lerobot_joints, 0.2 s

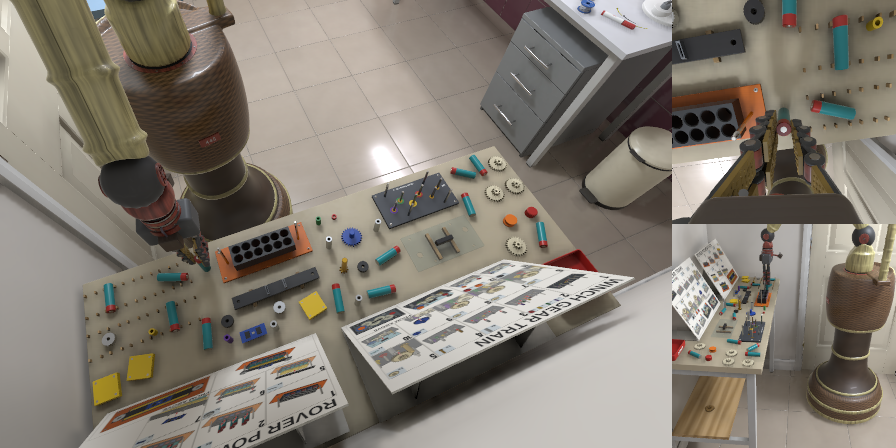R joints 18 23 31 95 0 31 0, 553 -172 71, 0 0 -100, -32 -95 0, 16. Torso joints 246. Base. Camera 963 -107 774, -38 28 -88, 57 82 2
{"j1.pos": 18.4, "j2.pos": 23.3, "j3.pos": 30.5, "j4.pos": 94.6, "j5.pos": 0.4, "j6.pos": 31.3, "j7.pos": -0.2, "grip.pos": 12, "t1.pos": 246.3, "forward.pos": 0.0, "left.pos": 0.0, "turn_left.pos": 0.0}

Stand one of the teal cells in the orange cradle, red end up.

{"j1.pos": 18.4, "j2.pos": 22.0, "j3.pos": 30.0, "j4.pos": 95.1, "j5.pos": 0.4, "j6.pos": 32.6, "j7.pos": -0.2, "grip.pos": 0, "t1.pos": 246.3, "forward.pos": 0.0, "left.pos": 0.0, "turn_left.pos": 0.0}
